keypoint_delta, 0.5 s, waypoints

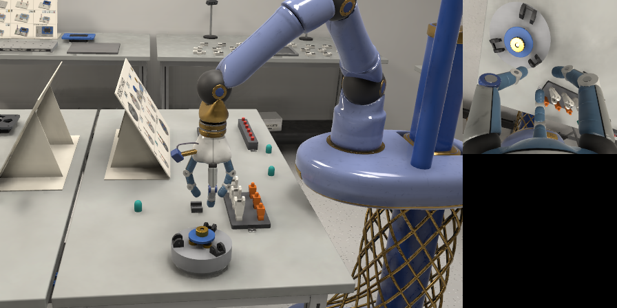R -24 567 1101, -1 100 0, -11 0 99, 47, tips 0 -31 147, 27 15 146, -27 15 147. Base. Camera 1526, 2 39 92, 100 -4 0

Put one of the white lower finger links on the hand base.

R533497645542500515459499486i500500501m500500500 B500500500
